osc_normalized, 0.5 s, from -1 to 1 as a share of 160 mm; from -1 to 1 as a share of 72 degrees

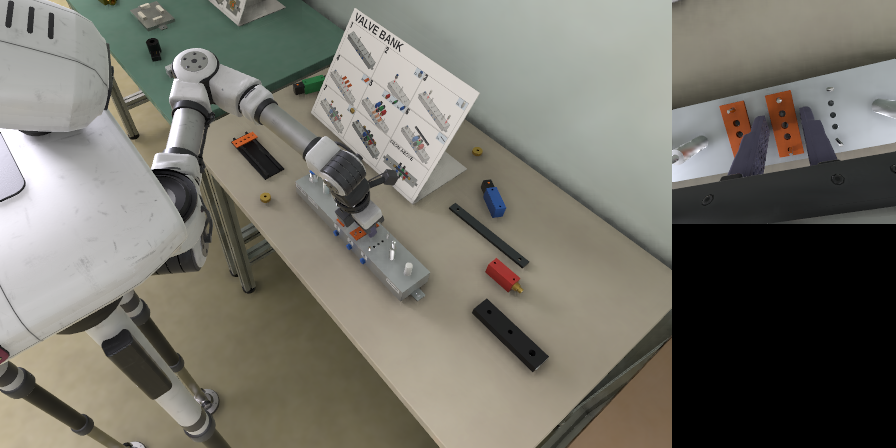R 622 -58 55, 29 0 -96, 1 -100 0, 33. Base. Camera 180 -537 937, 36 48 -80, 80 -60 0

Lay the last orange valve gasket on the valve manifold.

[-0.053, 0.023, 0.170, 0.000, 0.000, 0.000, 0.40, 0.000, 0.000, 0.000]
